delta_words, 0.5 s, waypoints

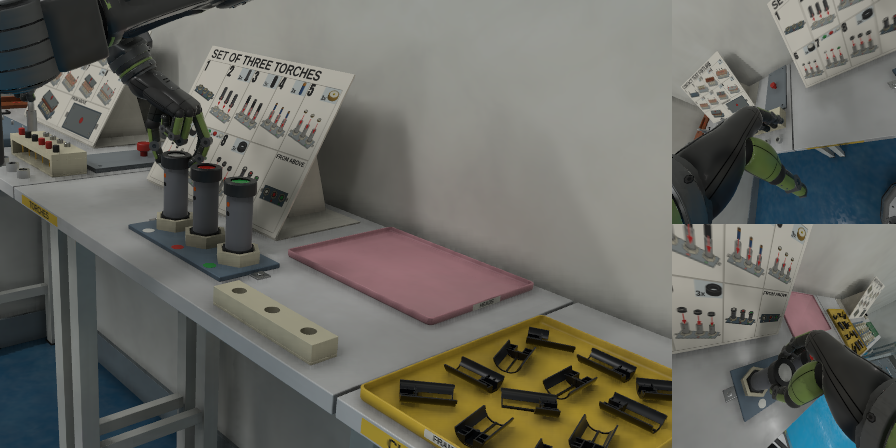R -235 297 1220, 0 100 0, 99 0 -13, 39, tips 15 20 124, 23 74 125, 6 76 125, -10 43 56, -22 42 51. L -551 240 1318, 1 100 0, -46 0 -89, 96, tips 15 12 123, 21 -106 124, 4 -106 125, -13 -107 122, -28 -104 102. Base. Camera 422, 2 31 95, 100 -7 0

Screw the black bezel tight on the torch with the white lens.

R right 0 tipaway 0 open 18t500491500i500508500m500508500r500500503l500499503 L right 0 tipleft 1 B500500500
